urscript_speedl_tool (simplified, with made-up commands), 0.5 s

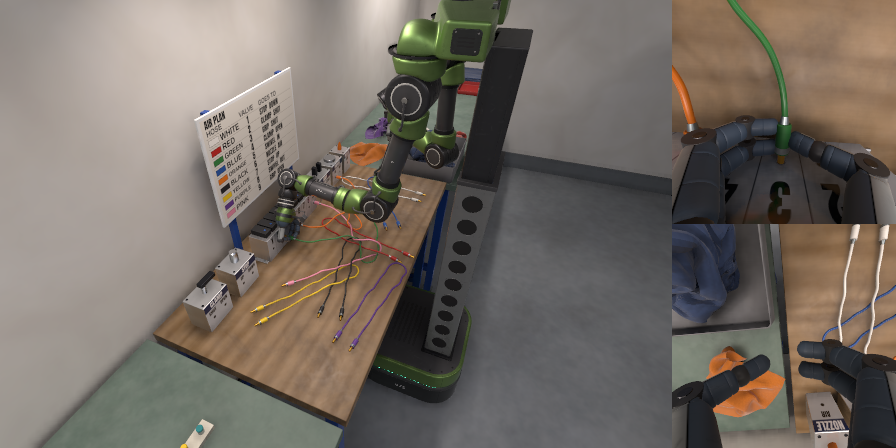R 256 796 1642, 9 99 -4, -41 0 -91, 26, tips 0 -22 130, 12 21 131, -12 21 131. L -198 938 1093, 7 100 -3, -43 0 -90, 7, tips 0 12 127, 12 -13 130, -12 -13 131. Base. Camera 969, -2 62 78, 100 3 0

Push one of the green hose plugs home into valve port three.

right: speedl(in_tool([0.000, 0.000, 0.000, 0.00, 0.00, 0.00]), a=5)
right: rq_move(201)
right: set_thumb([0.000, 0.000, 0.000])
right: set_index([0.000, 0.000, 0.000])
right: set_middle([0.000, 0.000, 0.000])
left: speedl(in_tool([-0.011, 0.002, 0.000, 0.00, 0.00, 0.00]), a=5)
left: rq_move(255)
left: set_thumb([0.000, 0.000, 0.000])
left: set_index([0.000, 0.000, 0.000])
left: set_middle([0.000, 0.000, 0.000])
set_base([0.000, 0.000, 0.000])
